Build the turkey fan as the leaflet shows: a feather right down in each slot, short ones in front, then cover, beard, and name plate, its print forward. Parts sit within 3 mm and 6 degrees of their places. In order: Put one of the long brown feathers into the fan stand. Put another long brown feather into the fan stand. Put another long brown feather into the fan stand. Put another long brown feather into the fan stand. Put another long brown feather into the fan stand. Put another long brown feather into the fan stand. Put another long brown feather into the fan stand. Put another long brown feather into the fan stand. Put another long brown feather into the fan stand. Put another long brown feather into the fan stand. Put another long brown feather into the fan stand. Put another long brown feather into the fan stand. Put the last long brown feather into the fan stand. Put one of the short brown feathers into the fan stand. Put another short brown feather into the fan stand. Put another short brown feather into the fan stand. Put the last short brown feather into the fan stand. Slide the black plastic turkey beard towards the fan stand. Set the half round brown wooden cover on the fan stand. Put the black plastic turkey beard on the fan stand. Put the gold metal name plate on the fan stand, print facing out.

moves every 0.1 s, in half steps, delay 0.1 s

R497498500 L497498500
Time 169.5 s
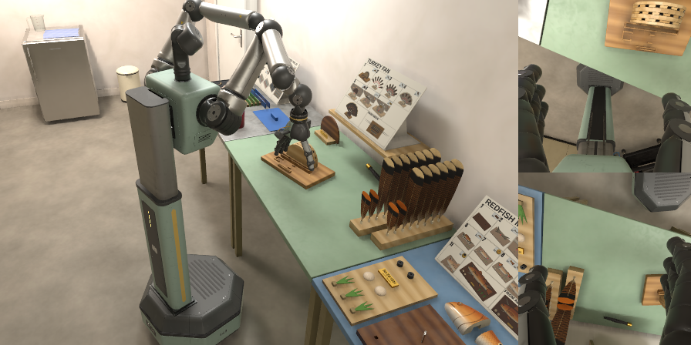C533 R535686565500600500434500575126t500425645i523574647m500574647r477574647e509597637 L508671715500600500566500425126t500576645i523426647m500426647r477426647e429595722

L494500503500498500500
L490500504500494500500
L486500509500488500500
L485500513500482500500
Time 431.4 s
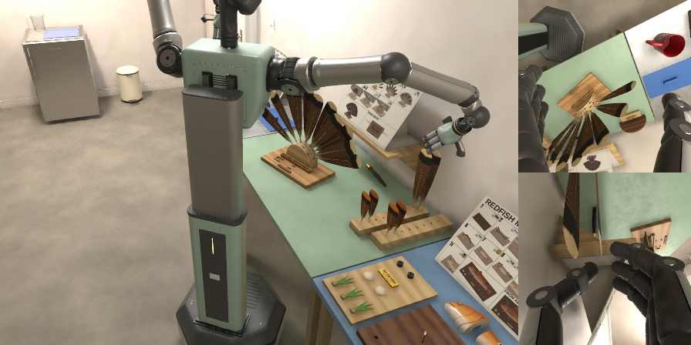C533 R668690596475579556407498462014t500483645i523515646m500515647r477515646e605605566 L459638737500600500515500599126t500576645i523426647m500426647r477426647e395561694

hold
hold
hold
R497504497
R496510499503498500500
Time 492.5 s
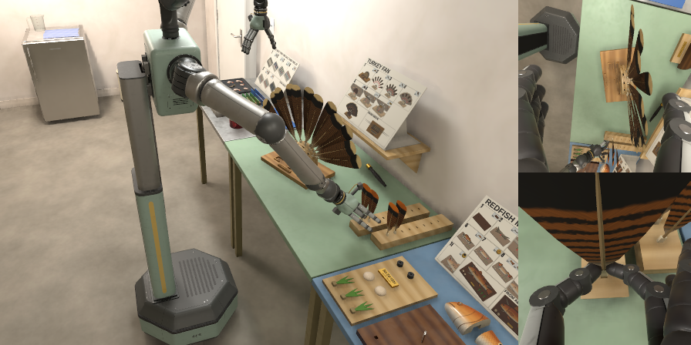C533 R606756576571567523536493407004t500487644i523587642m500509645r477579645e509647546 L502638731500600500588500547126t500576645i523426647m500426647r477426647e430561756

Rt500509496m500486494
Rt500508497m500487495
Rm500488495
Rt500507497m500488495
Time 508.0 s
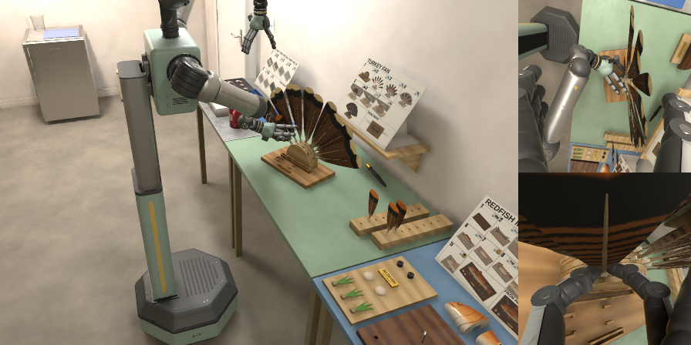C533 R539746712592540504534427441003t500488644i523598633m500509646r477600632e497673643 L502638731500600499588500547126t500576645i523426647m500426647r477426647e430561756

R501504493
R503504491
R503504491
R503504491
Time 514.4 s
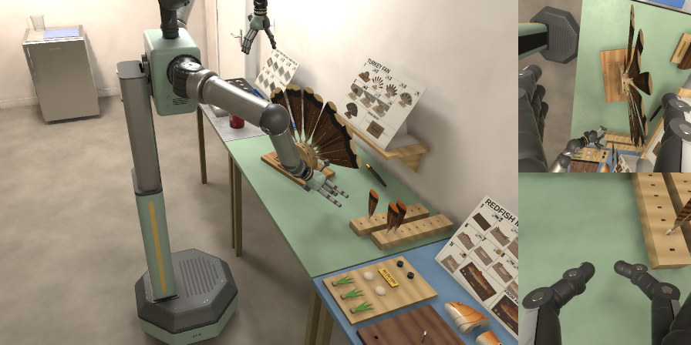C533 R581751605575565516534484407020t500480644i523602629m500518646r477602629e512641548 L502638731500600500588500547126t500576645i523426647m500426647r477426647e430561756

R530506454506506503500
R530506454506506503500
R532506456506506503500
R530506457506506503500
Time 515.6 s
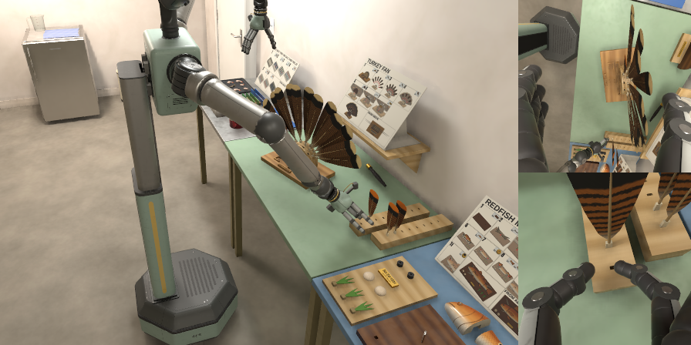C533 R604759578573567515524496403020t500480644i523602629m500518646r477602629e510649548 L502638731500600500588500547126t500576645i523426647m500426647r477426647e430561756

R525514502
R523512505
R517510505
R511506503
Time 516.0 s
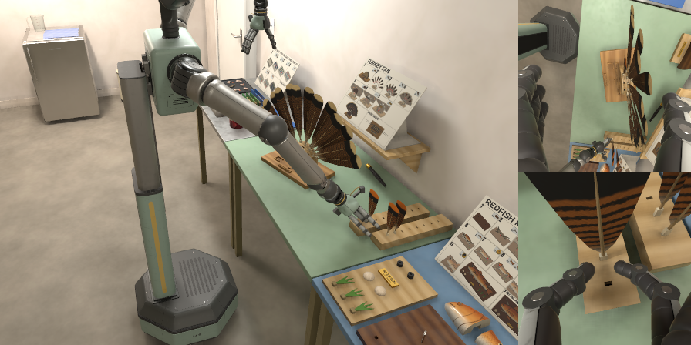C533 R610762578573567515523497403020t500480644i523602629m500518646r477602629e512653554 L502638731500600500588500547126t500576645i523426647m500426647r477426647e430561756

R506502503
hold
hold
R497496500
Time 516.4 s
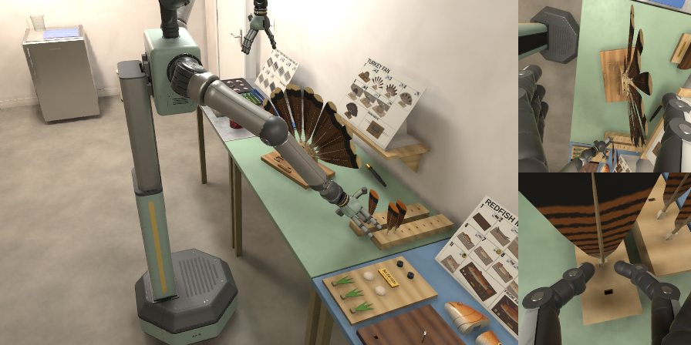C533 R612763579573567515523497403020t500480644i523602629m500518646r477602629e513655555 L502638731500600500588500547126t500576645i523426647m500426647r477426647e430561756

hold
hold
R497496503
hold
R497496503
R497496503
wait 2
R499498501
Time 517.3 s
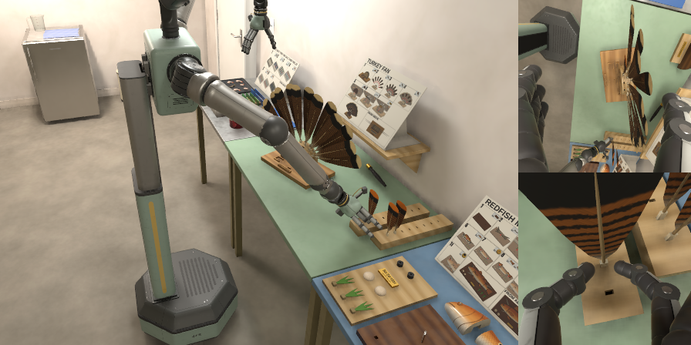C533 R612763579573567515523496403020t500480644i523602629m500518646r477602629e513654555 L502638731500600500588500547126t500576645i523426647m500426647r477426647e430561756

R500498503t500504499i500499501m500494498r500499502
R504500504t500500501i500501500m500500501r500501500
R507500504t500501500m500499500
R507500504t500506498i500496503m500492497r500497503
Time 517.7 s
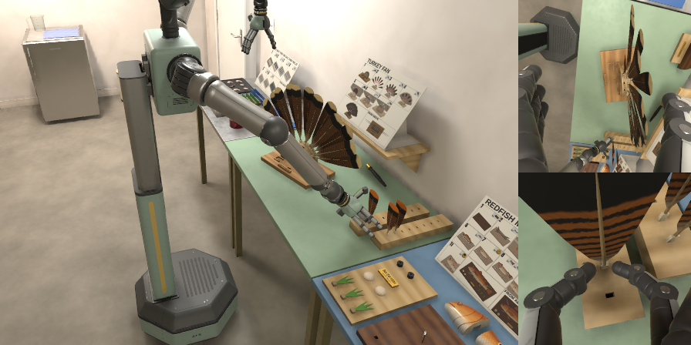C533 R613763579573567515523497403017t500481645i523603629m500516646r477603629e513655556 L502638731500600500588500547126t500576645i523426647m500426647r477426647e430561756

R507498501t500502500i500499500m500499500r500499500
R503500503t500504499i500501499m500494498r500499500
R501498501t500498501m500504502r500502498
Rt500499501r500504496
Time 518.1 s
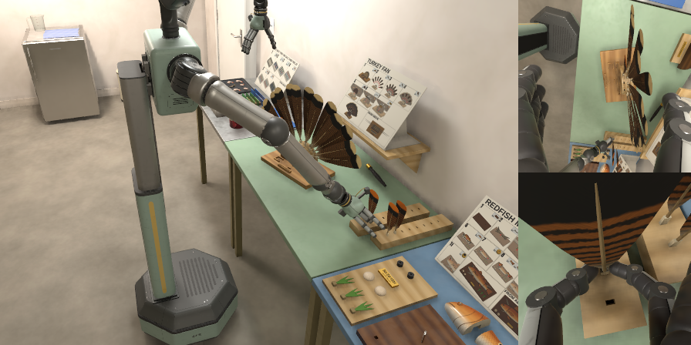C533 R615764580573567515523497403010t500484644i523598633m500512645r477598633e513657558 L502638731500600500588500547126t500576645i523426647m500426647r477426647e430561756

Ri500504496r500504496
hold
Rt500501500i500503497m500499500
Rt500504500m500496500
Rt500505500
Rt500502500m500498500
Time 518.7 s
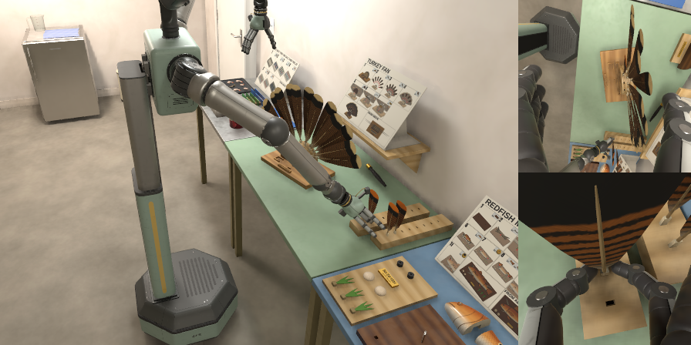C533 R615764580573567515523497403011t500485645i523599632m500514646r477598633e513657558 L502638731500600500588500547126t500576645i523426647m500426647r477426647e430561756

Rt500504499i500503497m500494498r500504497
Rt500501500i500504497m500499500r500505496
Rt500502499m500497499
Rt500507497i500501499m500490496r500499500
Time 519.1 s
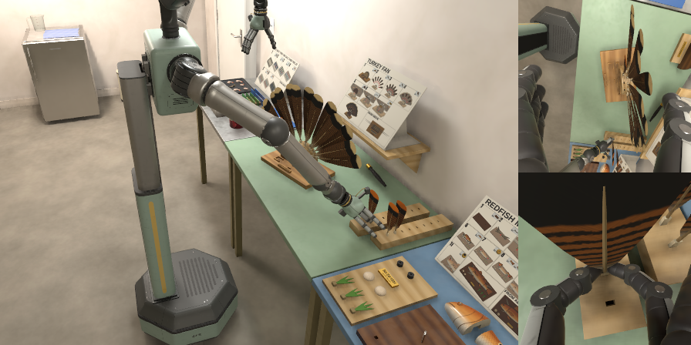C533 R615764580573567515523496403005t500487645i523599632m500510646r477600631e513657558 L502638731500600500588500547126t500576645i523426647m500426647r477426647e430561756

Ri500495504r500494505
Ri500494505r500492506
Ri500494505r500494505
Ri500494505m500493497r500496503
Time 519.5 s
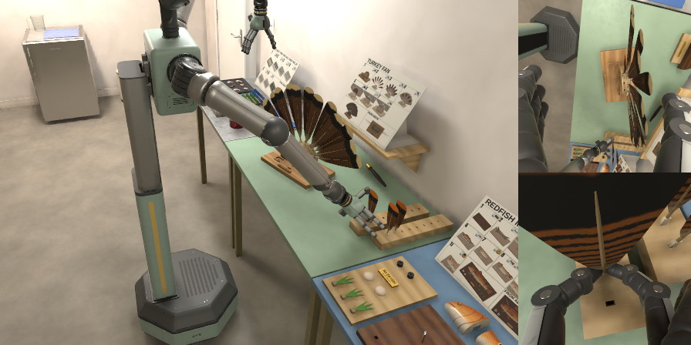C533 R615764580573567515523497403001t500489644i523598633m500508645r477594636e513657558 L502638731500600500588500547126t500576645i523426647m500426647r477426647e430561756

Ri500493505r500498501
Ri500494504
hold
Ri500496502r500496502
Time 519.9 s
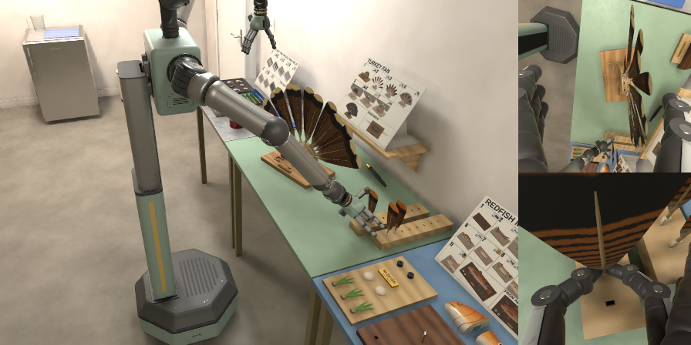C533 R615764580573567515523497403001t500489644i523589640m500508645r477589640e513657558 L502638731500600500588500547126t500576645i523426647m500426647r477426647e430561756

R496492501i500496503r500495503
R496488501t500505499i500495503m500494498r500495503
R497482500r500495502
R496476501i500501499r500497501
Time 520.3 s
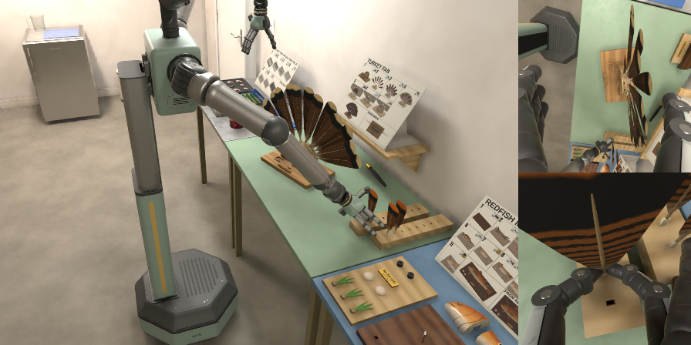C533 R615763580573567515523497403001t500489644i523585643m500508645r477584643e513656558 L502638731500600500588500547126t500576645i523426647m500426647r477426647e430561756

R496474501i500500499r500497501
R497474500t500503499m500495498r500498501
R494472503t500502499m500496499r500501499
R490472504t500501499i500502499m500498499r500505498
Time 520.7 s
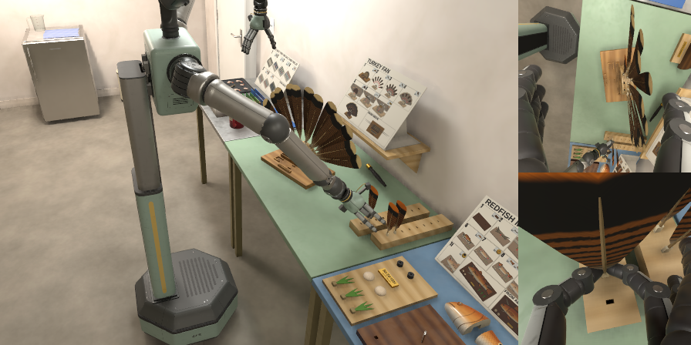C533 R614758580573567515523496403001t500490644i523584642m500509646r477580644e513652555 L502638731500600500588500547126t500576645i523426647m500426647r477426647e430561756

R479472507i500504498m500497499r500507496
R466476512i500505497r500507496
R458478518i500504497
R455478523500498500500
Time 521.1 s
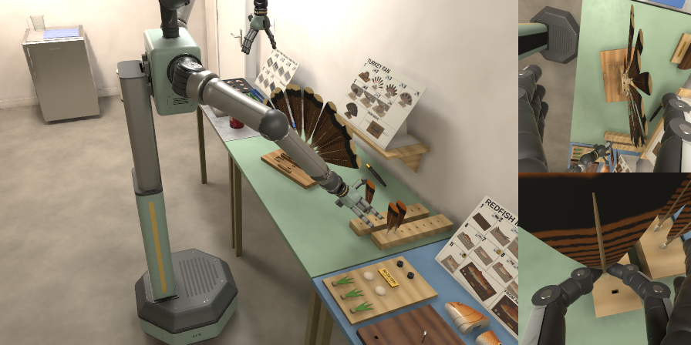C533 R608752582573567515523496403002t500489644i523588640m500509646r477588640e511645548 L502638731500600500588500547126t500576645i523426647m500426647r477426647e430561756

R454480533500496500500
R453480546499496499500i500502499r500502499
R453482554499494499500e503484497
R451482559499494499500
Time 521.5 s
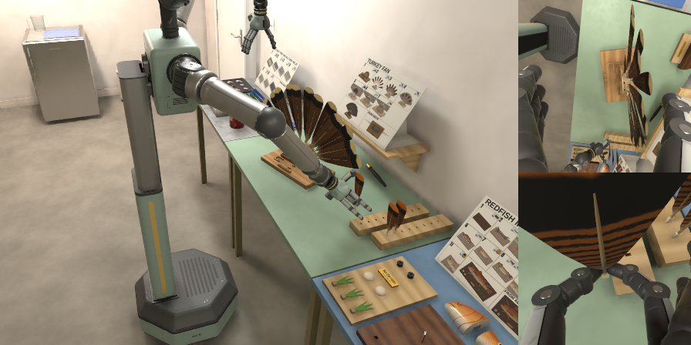C533 R599749590573567516525496403002t500489644i523590638m500509646r477590639e510642544 L502638731500600500588500547126t500576645i523426647m500426647r477426647e430561756

R451482559499494499500t500503499i500499501m500496498
R450484557497494500500t500502500m500497499r500499500
R450484560497494500500
R450482560499494499500
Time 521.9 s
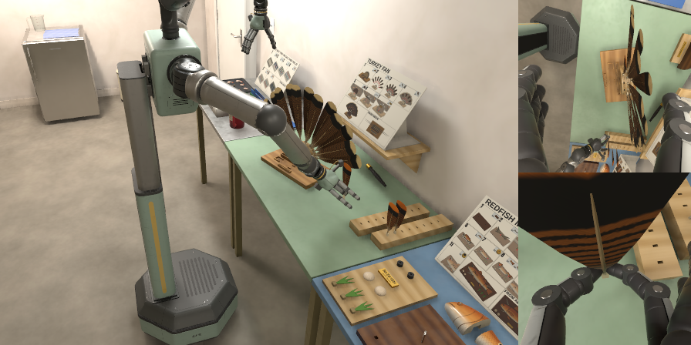C533 R589746602572567518530494405002t500489644i523590639m500509646r477590639e510639544 L502638731500600500588500547126t500576645i523426647m500426647r477426647e429561756

R450482560499494499500r500501500
R450482560499494499500
R450484560499494499500t500503499i500501499
R449484559499494499500
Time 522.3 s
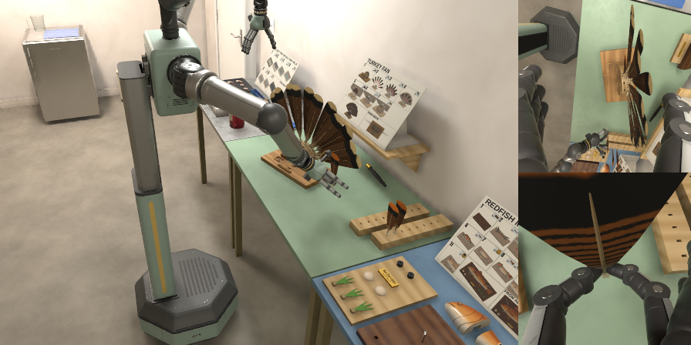C533 R579742615572566521534492406002t500489645i523590639m500509646r477591638e511639545 L502638731500600500588500547126t500576645i523426647m500426647r477426647e430561756

R449484559497494500500t500502499i500502499m500498499r500501499
R450484557497494500500t500501500i500503498r500502498e519498529
R454486559497496497500i500504498m500499500r500504497
R460486559497496497500i500504497r500505497
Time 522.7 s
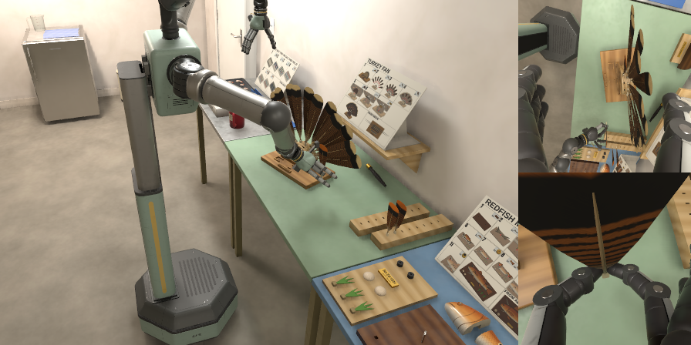C533 R567739629572566522538490408002t500489645i523593637m500509646r477592637e515639551 L502638731500600500588500547126t500576645i523426647m500426647r477426647e430561756

R463488559499494499500t500501500i500504497m500499500r500505497
R466488558497494497500i500504496r500503498
R470490557t500500499i500506495r500503497
R471492556496498499500m500499500r500503497
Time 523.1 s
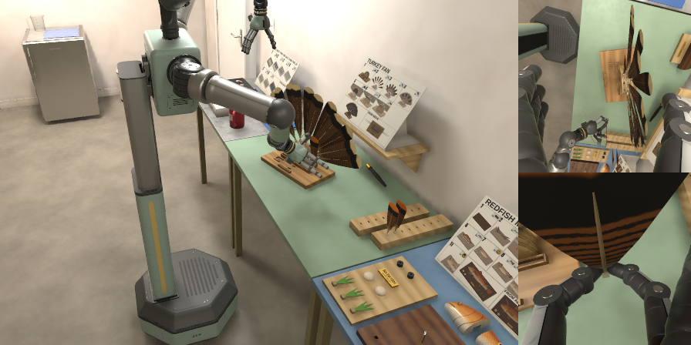C533 R561737640572565524541488409003t500489645i523594636m500510646r477598634e517640556 L502638731500600500588500547126t500576645i523426647m500426647r477426647e430561756

R475494554496496499500i500506495
R477494556497496497500
R478494554497496497500r500505496
R477494553497498497500
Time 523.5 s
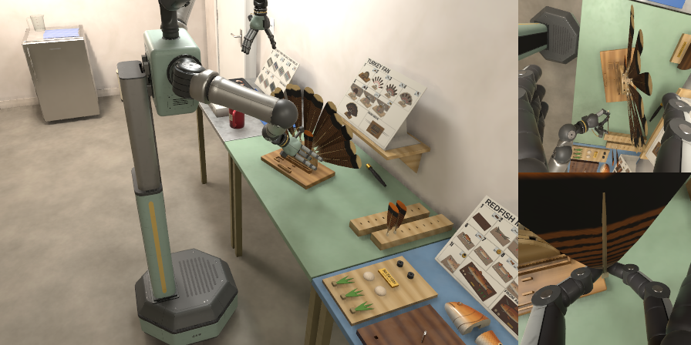C533 R556736653572565524543485411003t500489644i523598633m500510647r477596635e520644565 L502638731500600500588500547126t500576645i523426647m500426647r477426647e429561756

R478494551497498497500t500501500m500498499
R478492551496496499500i500502498r500501499
R478494551496496499500i500501499
R478496551496498496500m500498499
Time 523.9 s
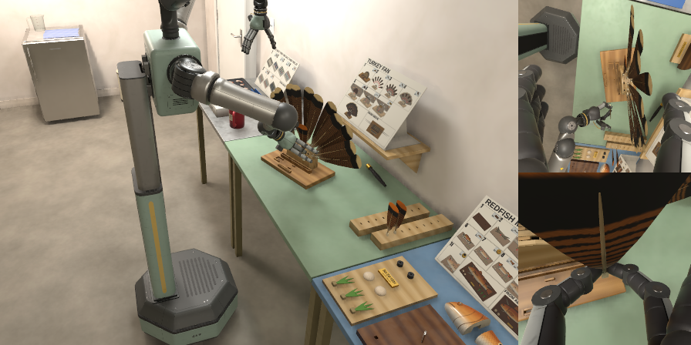C533 R552735664573564524545482412003t500489644i523598633m500509646r477600632e522651574 L502638731500600500588500547126t500576645i523426647m500426647r477426647e429561756

R478494554496498496500r500499501
R478492554497496497500r500498501
R478494554497496497500m500499499r500499501
R478494551497498497500e492526551
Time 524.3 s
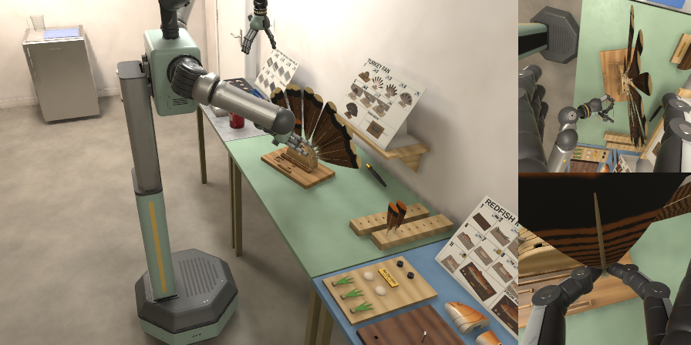C533 R547734677574563524546478414003t500488645i523597634m500509646r477598633e520661586 L502638731500600499588500547126t500576645i523426647m500426647r477426647e429561756

R478494551497498497500
R478494554497496497500t500503499m500496498
R478494554497496497500i500501499r500499501
R480492553497498497500i500499500m500496499r500498501
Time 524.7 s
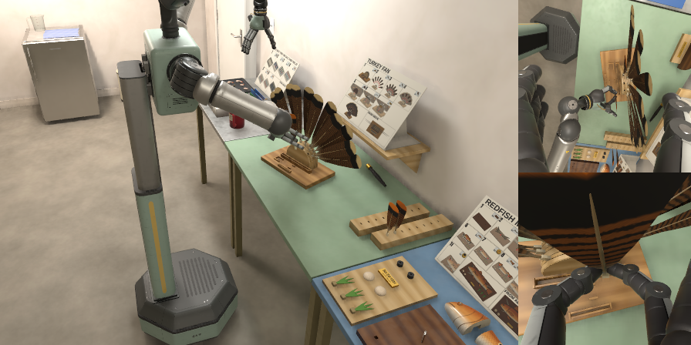C533 R543733689574562524548475416002t500489644i523597634m500509645r477599633e518666597 L502638731500600499588501547126t500576645i523426647m500426647r477426647e430561756

R484496548497498497500r500498502
R489498545497496497500
R503498537i500503498r500496503
R513498527r500498502
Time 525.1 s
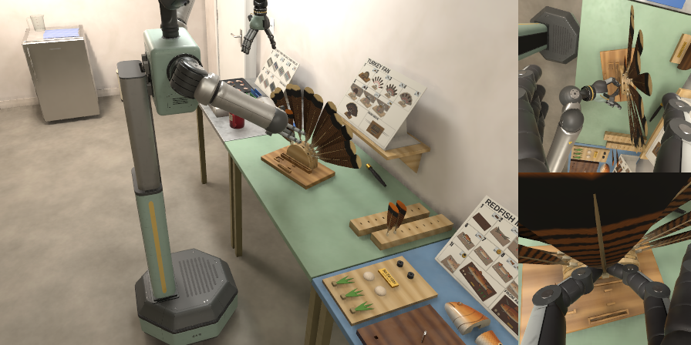C533 R541733698575562524549473417002t500489644i523592638m500509646r477597634e516669604 L502638731500600499588500547126t500576645i523426647m500426647r477426647e430561756

R519500518
R519500515
R513498513t500501500m500498499r500501499
R507498507i500502499r500502498
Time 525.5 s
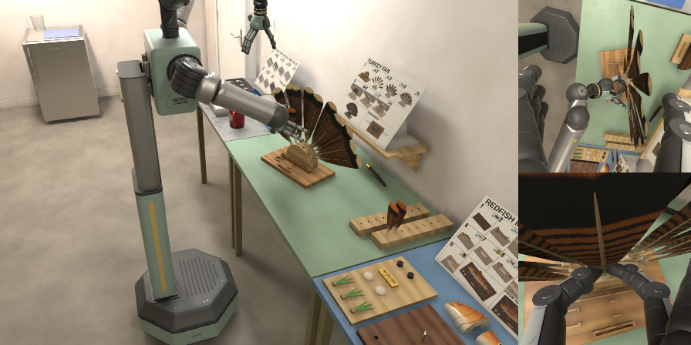C533 R545733703575562524549473417002t500489644i523596635m500509646r477595636e517666610 L502638731500600499588500547126t500576645i523426647m500426647r477426647e430561756

R504498501i500502498m500499500
Rt500501500i500503498r500501499
Rr500501499
Ri500504496m500499500r500501499
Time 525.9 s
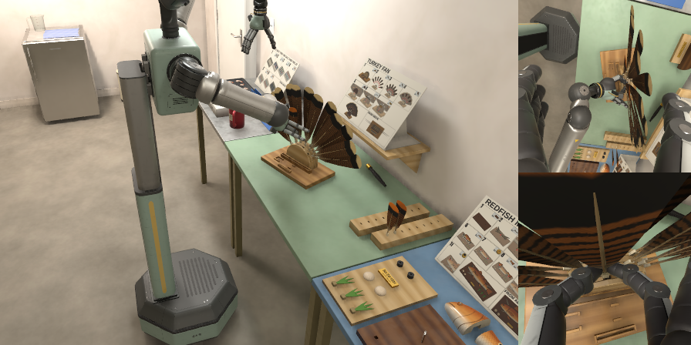C533 R546733704575562524549473417003t500489645i523597635m500510646r477596634e517665611 L502638731500600499588500547126t500576645i523426647m500426647r477426647e430561756

Ri500503497r500502498
Ri500501499
Rr500502499
R499500496r500502499
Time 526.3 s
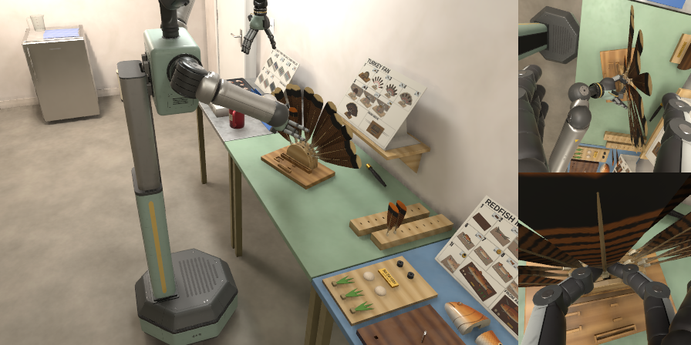C533 R546733704575562524549473417003t500489645i523599632m500510647r477599632e517665611 L502638731500600499588500547126t500576645i523426647m500426647r477426647e430561756

hold
Rt500500499i500501499r500501499
hold
Rm500499499
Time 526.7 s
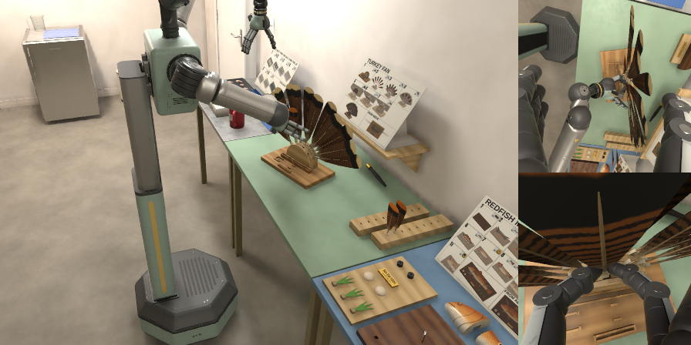C533 R546733703575562524549473417003t500489645i523599632m500510647r477600632e517665611 L502638731500600499588500547126t500576645i523426647m500426647r477426647e430561756

hold
R499502496499500499500t500501500
R499504496t500503499i500499501m500496498
R499506496499500499500i500495504r500499500
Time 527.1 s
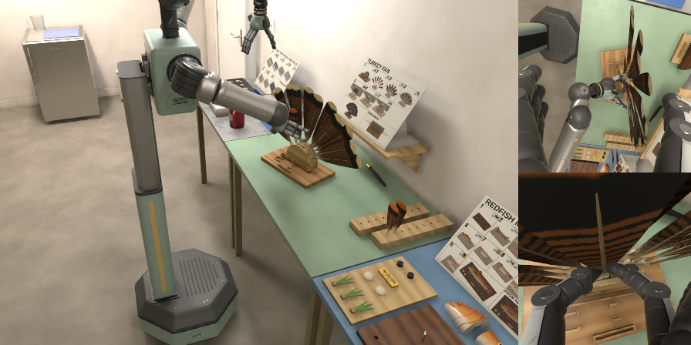C533 R546734703575561524549472417003t500489644i523600631m500509646r477599633e517665611 L502638731500600499588500547126t500576645i523426647m500426647r477426647e430561756

R500506494499500499500r500499501
R501506496i500494505m500496499r500499501
R500506497i500494504
R499506496r500499500
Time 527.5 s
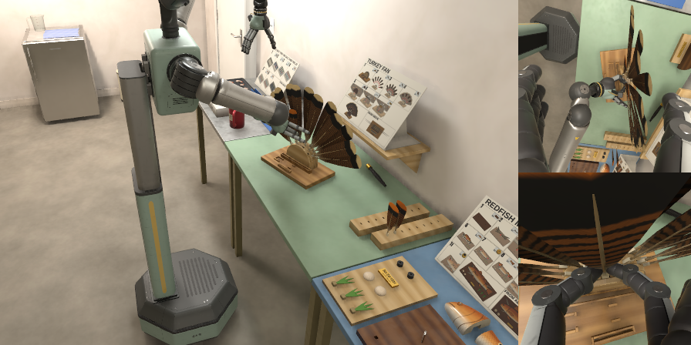C533 R547736703576561523549471418002t500489644i523594636m500509646r477597635e517665612 L502638731500600499588500547126t500576645i523426647m500426647r477426647e430561756

R499506496
R500506497i500499501
R500506497r500496503
R499506496
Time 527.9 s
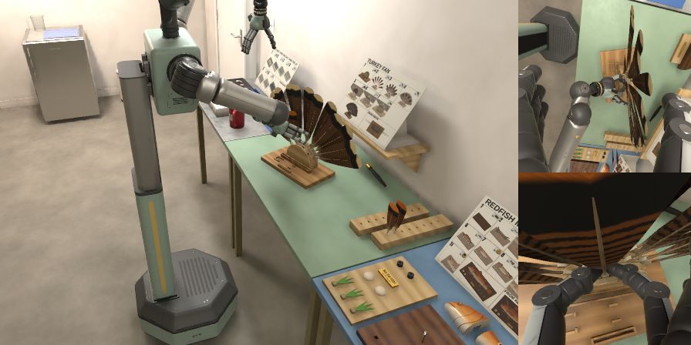C533 R547737702576561523549471418002t500489644i523591638m500509646r477595635e517664612 L502638731500600499588500547126t500576645i523426647m500426647r477426647e430561756

R499506496
R500506497
R500506497
R499506496
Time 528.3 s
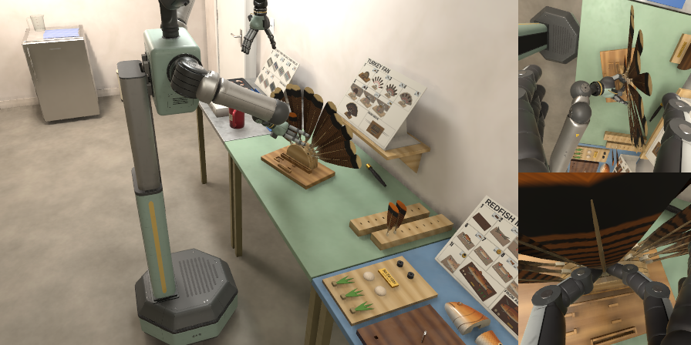C533 R547739702576561523549471418002t500489644i523590639m500509646r477591638e517664612 L502638731500600499588500547126t500576645i523426647m500426647r477426647e430561756

R500506494
R500506494
R500508494
R500508494
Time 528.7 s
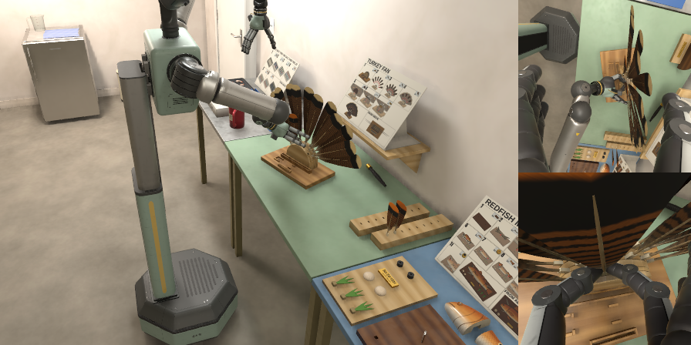C533 R548741702576561523549471418002t500489644i523590639m500509646r477591638e517663613 L502638731500600499588500547126t500576645i523426647m500426647r477426647e430561756

R499506496
R499508496t500502500i500501499r500501499
R499498499
hold
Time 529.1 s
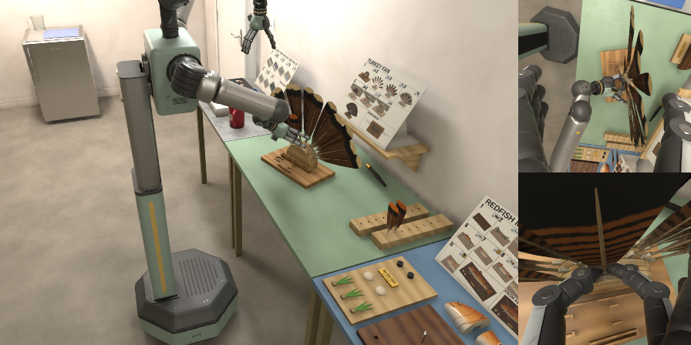C533 R548742702576561523549471418002t500489644i523591638m500509646r477591638e517663613 L501638731500600499588500547126t500576645i523426647m500426647r477426647e430561756

hold
R499498496
hold
hold
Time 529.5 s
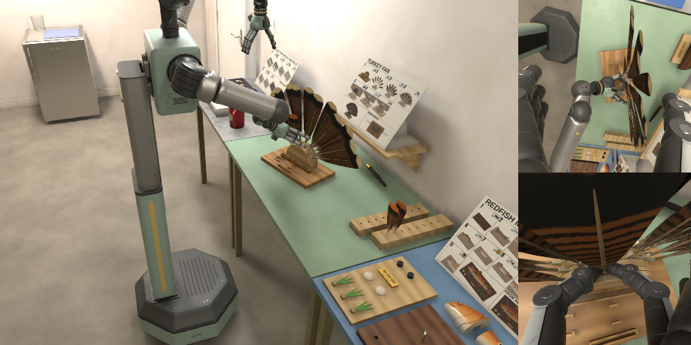C533 R548741701576561523549471418002t500489645i523591638m500509646r477592638e517663613 L502638731500600499588501547126t500576645i523426647m500426647r477426647e430561756

Rm500497499r500499500
Rt500501500m500499500r500499500
Rt500499500m500501500r500501500
Rr500501500
Rt500498500m500501500
Rm500501500
Rt500496500m500504500
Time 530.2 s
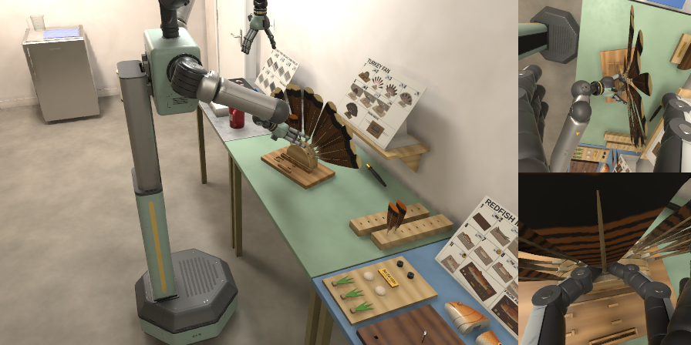C533 R548741701576561523549471418005t500487645i523591638m500510646r477592638e517663613 L502638731500600499588500547126t500576645i523426647m500426647r477426647e430561756

Rt500492500i500504497m500508500r500504497
Rt500493500i500507495m500507500r500507494
Ri500509494r500508493
Rt500498500i500507495r500507494
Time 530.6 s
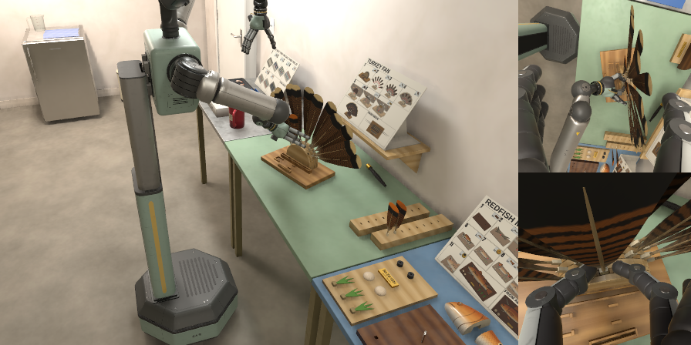C533 R548742701576561523549471418018t500481645i523598633m500517646r477597633e517663613 L502638731500600499588500547126t500576645i523426647m500426647r477426647e430561756

Ri500504497
Ri500502498
Rr500502499
Ri500502498
hold
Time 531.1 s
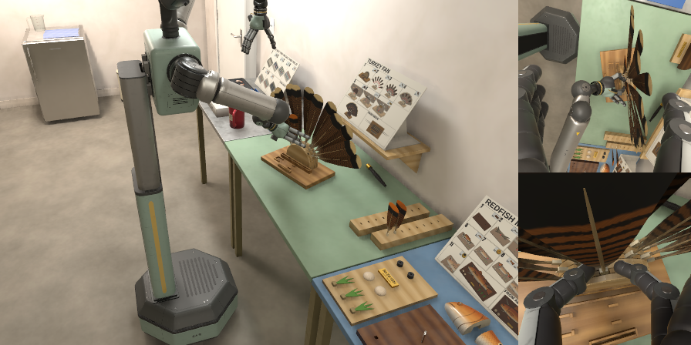C533 R548741701576561523549471418020t500480645i523601631m500518646r477603629e517663613 L502638731500600499588500547126t500576645i523426647m500426647r477426647e430561756

hold
R493496496
R486492492
R479488488
R474486483
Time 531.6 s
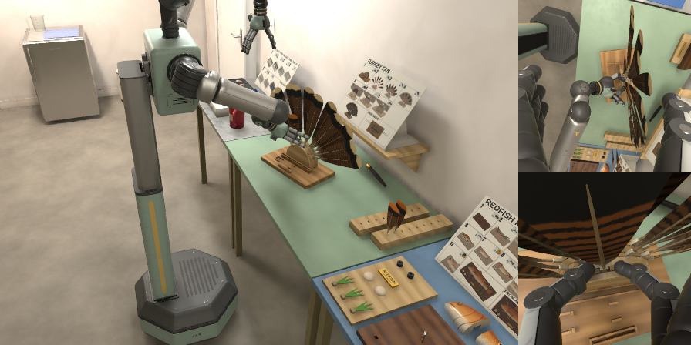C533 R546741700576561523549471418020t500480645i523601631m500518646r477603629e517664611 L502638731500600499588500547126t500576645i523426647m500426647r477426647e430561756

R470486476500502500500
R468486469
R475492457501504501500
R485498441504506501500
